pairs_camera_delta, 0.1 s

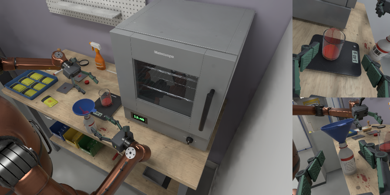R -229 137 994, -78 -42 47, 63 -56 55, 86. L -353 -69 1221, 75 67 0, -53 60 -60, 104. Camera 933, -3 -72 -70

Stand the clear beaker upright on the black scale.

done
